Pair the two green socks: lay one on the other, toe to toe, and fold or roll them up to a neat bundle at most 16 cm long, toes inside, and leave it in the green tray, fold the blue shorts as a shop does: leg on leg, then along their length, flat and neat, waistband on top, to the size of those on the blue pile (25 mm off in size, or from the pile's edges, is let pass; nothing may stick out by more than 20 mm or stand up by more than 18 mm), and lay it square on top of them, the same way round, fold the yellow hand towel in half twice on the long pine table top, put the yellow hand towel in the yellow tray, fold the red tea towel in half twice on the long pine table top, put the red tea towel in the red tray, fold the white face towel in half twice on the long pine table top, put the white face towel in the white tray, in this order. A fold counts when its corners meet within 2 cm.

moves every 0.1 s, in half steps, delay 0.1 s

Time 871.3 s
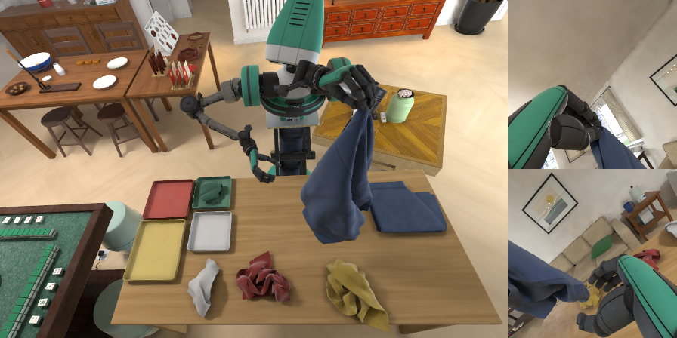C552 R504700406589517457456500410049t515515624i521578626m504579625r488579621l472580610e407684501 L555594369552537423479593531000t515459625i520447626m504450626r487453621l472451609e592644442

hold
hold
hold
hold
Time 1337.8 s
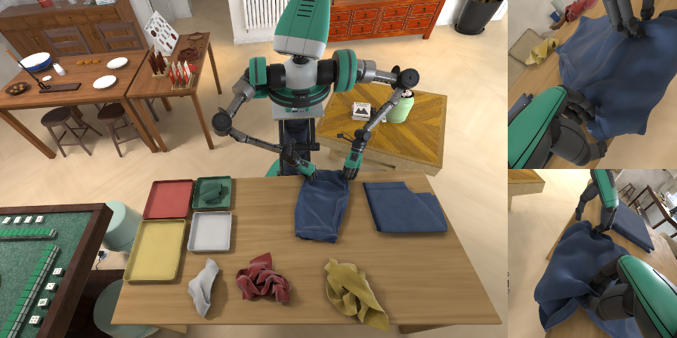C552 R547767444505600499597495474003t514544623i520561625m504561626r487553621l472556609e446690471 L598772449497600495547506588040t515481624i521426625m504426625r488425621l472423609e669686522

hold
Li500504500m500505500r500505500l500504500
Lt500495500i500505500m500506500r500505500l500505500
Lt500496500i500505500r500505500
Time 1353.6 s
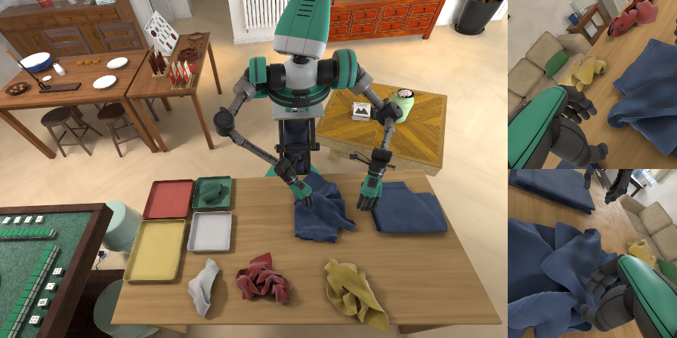C552 R537756405504600497579495439023t515527624i521565625m504565625r487561622l473563609e450685467 L596742390496600492542509590047t515484624i521422626m504422625r488422622l473420609e647708489

R494476507500506500500l499516500 L492494548
R493476509500508500500r500510500l500509499e487484505 L492498548503504501500
R494476513500510500500e487484505 L490500548501504502500
R494478519500512500500 L490500547500506500500
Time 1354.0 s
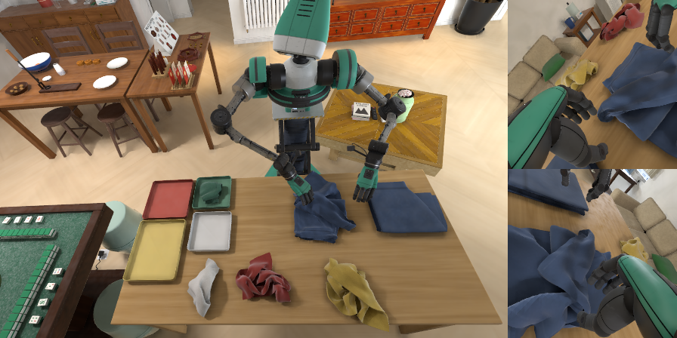C552 R535751406504600496575495434045t515517624i521577626m504577625r487576622l472579609e447683468 L594741401496600492545509589047t515484624i521422626m504422625r488422622l473420609e652707495

R492482524500514500500 L488500547
R493482526500514500500 L486500548502504499500
R492484529500516500500 L484500549502504499500
R493484533500518500500 L482500549500506500500
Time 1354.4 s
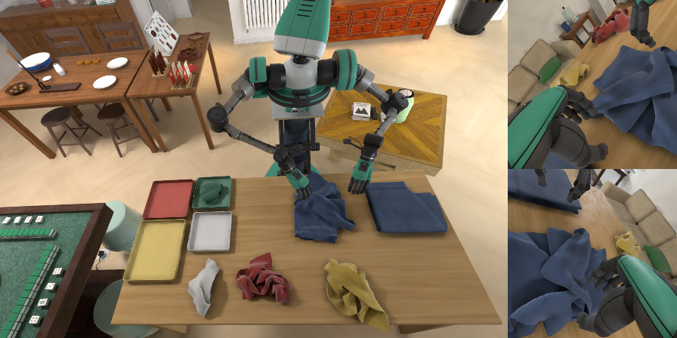C552 R534747411504600496568494427046t515516624i521577626m504577625r487577622l472579609e443681471 L591741411496600492548509587047t515484624i521423626m504422625r488422622l473420609e656705501

R493486533501518502500 L481500547501506502500
R494488530503516501500 L483500540
R494492524502512499500 L488500530502502499500
R496496517500508500500 L491500521
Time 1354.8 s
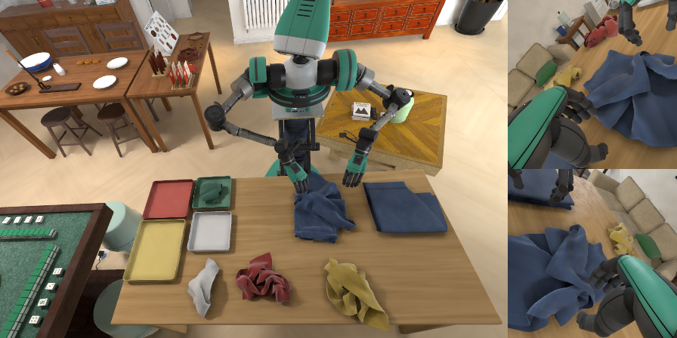C552 R532744418503600496558495419046t515516624i521577626m504577625r487577622l472579609e440682473 L588741420495600492550509586047t515484624i521423626m504422625r488422622l473420609e660703506

R497498510 L496500512500502500500
L498498505
hold
hold
hold
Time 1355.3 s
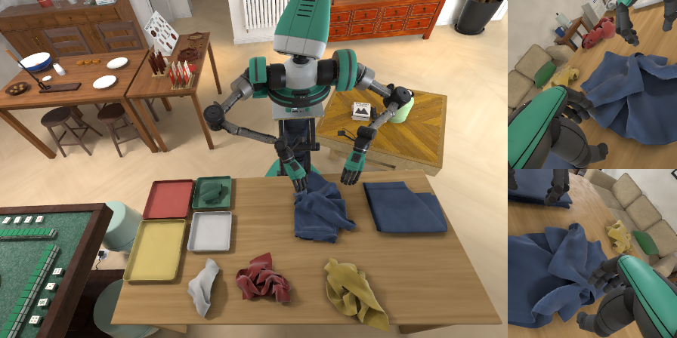C552 R532744419503600496556495417046t515516624i521577626m504577625r487577622l472579609e439682474 L587741422495600492551509585047t515484624i521422626m504422625r488422622l473420609e660702508

R503502503497502499500 L501502491t500505500i500495500m500495500r500495500l500496500
R508504505495504498500 L502506482
R514508510490504495500 L502510465500502500500l500496500
R521512511486506492500 L504514447500504500500
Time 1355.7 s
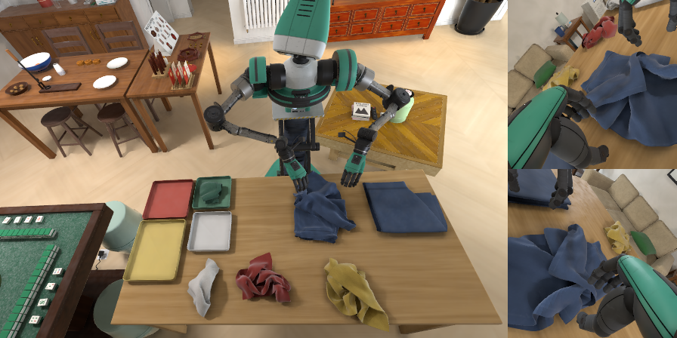C552 R533744420504600493555492417046t515516624i521577626m504577625r487577622l472579609e439683474 L587742420495600492551509585055t515488624i521418626m504418625r488418622l473417609e659703507

R527518515481508488500 L506520430500504500500
R533522520476508488500e507542508 L506522419500504500500
R536522523475508486500 L506522412500504500500
R538522522475510484500 L507522410498504501500
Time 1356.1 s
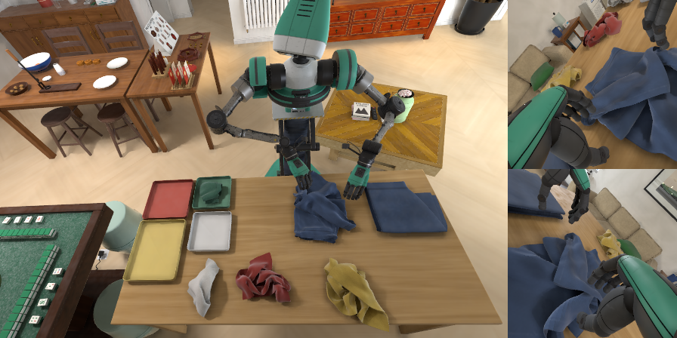C552 R539748423511597478549475416046t515516624i521577626m504577625r487577622l472579609e440690476 L588747404495600494554508584056t515489624i521418626m504418625r488418622l473415609e653708498

R536524521475510486500 L508524412498504501500
R534522522474508486500 L506522414497504499500
R530520519476508488500 L505520423497504499500
R527516515481508490500 L506516436
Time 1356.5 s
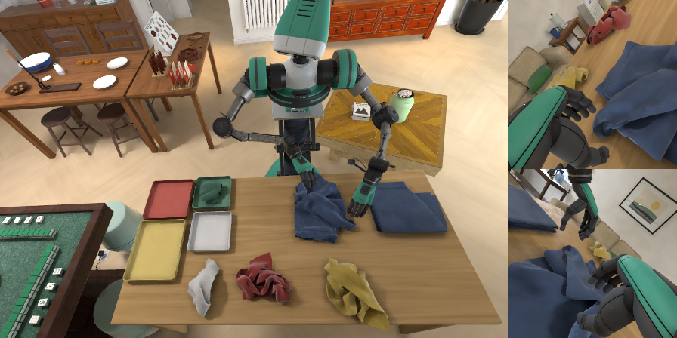C552 R547753427519590460540456420046t515516624i521577626m504577625r487577622l472579609e444702479 L589752386495600494557508582056t515489624i521418626m504418625r488418622l473415609e642711486

R519510510487506494500 L505510457498502501500
R511506507492502496500 L504506475
R504504505497500497500 L500502489
hold
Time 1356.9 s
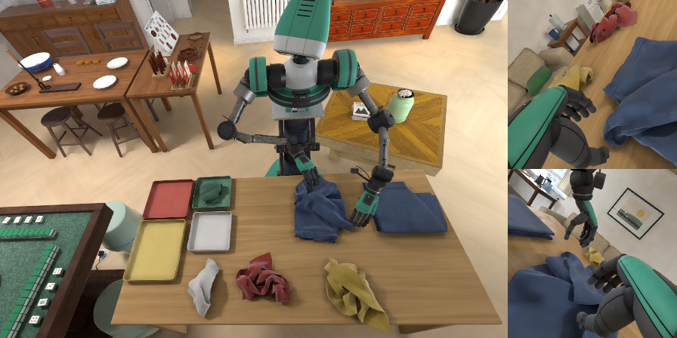C552 R551754428521585452535448422046t515516624i521577626m504577625r487577622l472579609e448709481 L590754378494600494558509581056t515489624i521418626m504418625r488418622l473415609e635710479

L500500500
hold
Rt500498500i500502500m500502500r500502500l500502500 Lt500502500i500498500m500498500r500497500l500497500
R501504497498502501500e504498494 L500502500t500506500i500494500m500494500r500494500l500495500
R502508495496504500500r500502500 L499506498499496498500r500494500
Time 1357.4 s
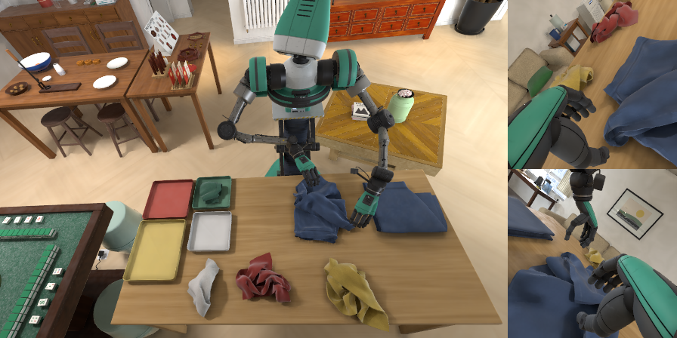C552 R551755428522585452535447422048t515516624i521578626m504578625r487578622l472580609e448710481 L590754377494600493558509581058t515490624i521417626m504417625r488416622l473413609e635710478

R504516492492506496500 L497512499501492497500l500498500
R504524488490506495500 L495516498502490499500l500499500
R506530483487508494500 L494522496504488499500
R507530478487510494500 L494528496504488499500
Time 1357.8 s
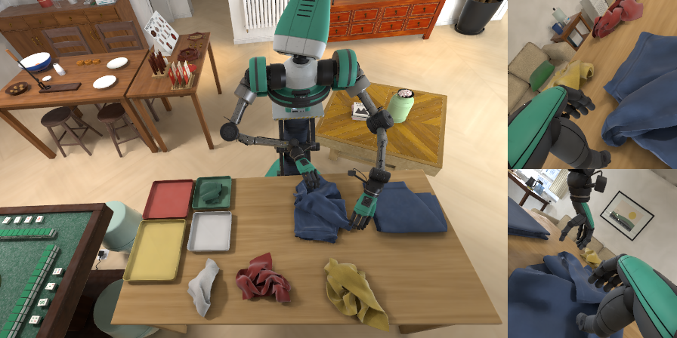C552 R552759426521581446530442425050t515514624i521579626m504579625r487580622l472581609e451712482 L589757377496600494553507584068t515494624i521412626m504412625r487411622l472410609e634711478

R508526476490510495500 L494532496502490499500
R507522474493508498500 L497534497501490497500
R507516474 L497536499499492498500
R506510476500504500500 L497536499500494500500
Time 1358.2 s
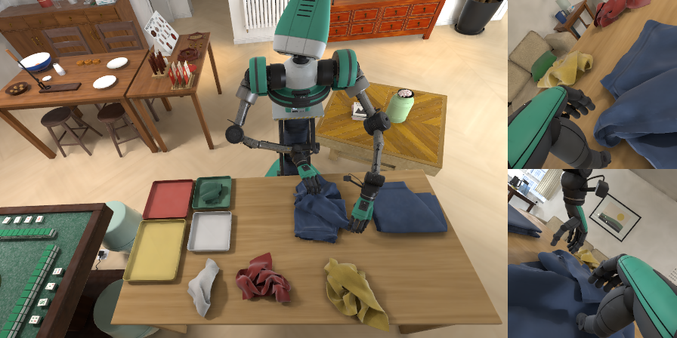C552 R553764420520577439524436427050t515514624i521579626m504579625r487580622l472581609e456717482 L588764376498600495547505588068t515495624i521412626m504412625r487411622l472410609e631713478

R505506479e515498488 L497534499500494500500
R506504483 L500528500
R503502486 L503520501
R502500493 L500512500
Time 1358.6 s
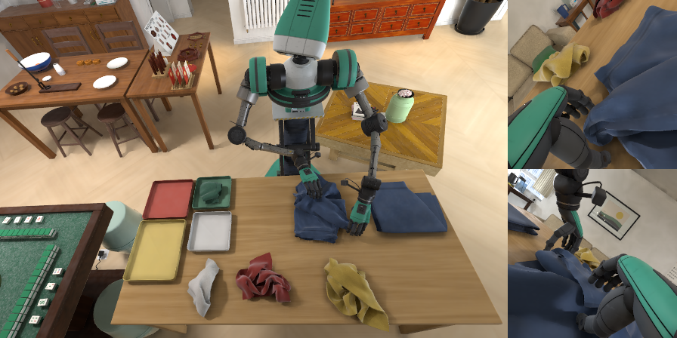C552 R554766415519577439523436426050t515514624i521579626m504579625r487580622l472581609e459718480 L588771376498600495544505590068t515495624i521412626m504412625r487411622l472410609e628715478

hold
hold
R502500499t500503500i500497500m500497500r500497500l500495500 L500504500t501496500i500502500m500503500r500503500l500502500
Rt500506500i500495500m500495500r500495500l500493500 Lt501494500i500504500m500505500r500505500l500504500
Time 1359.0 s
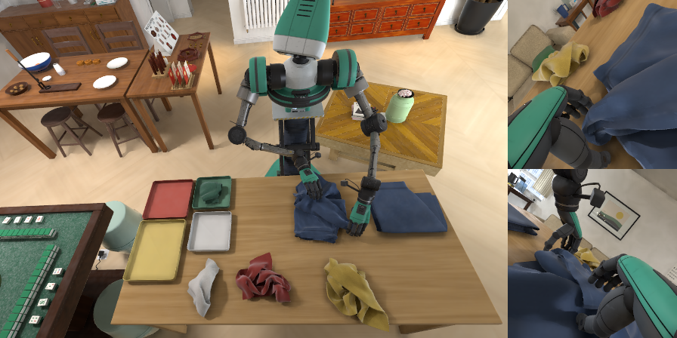C552 R554765415519577439523436426050t515514624i521579626m504579625r487580622l472581609e460718480 L588772376498600495544505590068t514495624i521412626m504412625r487411622l472410609e628715478

Ri500494500 Lm500505500l500503500
Ri500494500m500495500r500495500l500494500 Li500504500m500505500r500505500l499500499
Rt500504500i500494500m500495500r500495500l500494500 Lt500494500i500504500m500505500r500505500l499498499
Ri500494500m500495500r500495500l500494500 Li500504500m500505500r500505500l499497498
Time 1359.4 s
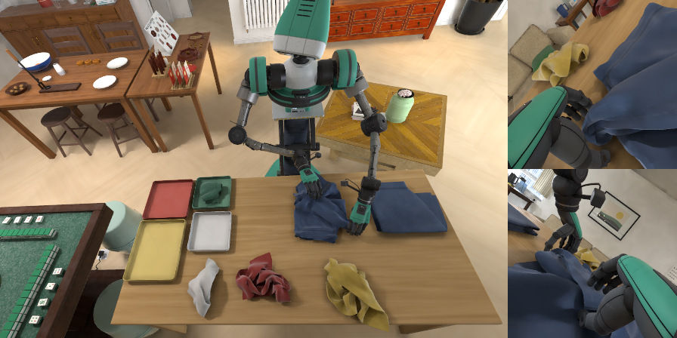C552 R555765415519577439523436426038t515520624i521572626m504573625r487574622l472573609e460718480 L588772376498600496544505590062t515493624i521416626m504418625r488417622l473417611e628715478

Rt500504500i500494500m500495500r500495500l500495500 Lt500494500i500505500m500505500r500505500l499492498
Rt500504500i500494500m500495500r500495500l500495500 Lt500493501i500505500m500505500r500505500
Rt500504500i500494500m500495500r500495500l500495500 Li500505500m500505500r500505500
Rt500504500i500494500m500495500r500495500l500495500 Lt500494500i500505500m500505500r500505500
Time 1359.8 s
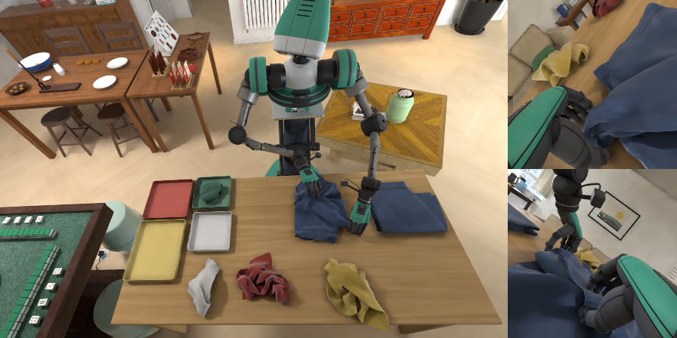C552 R555765415519577439523436426028t515524624i521565626m504567625r487568622l472566609e460718480 L588772376498600496544505590053t515491624i521422626m504424625r488423622l472411609e628715478

Rt500504500i500494500m500495500r500495500l500496500 Lt500495500i500506500m500505500r500505500
R499500498t500504500i500493500m500495500r500495500l500496500 Lt500495500i500506500m500505500r500505500
Rt500505500i500493499m500495500r500495500l500496500 Lt500494500i500506500m500505500r500505500
R501498497t500505500i500493499m500495500r500495500l500496500 Li500506500m500505500r500505500
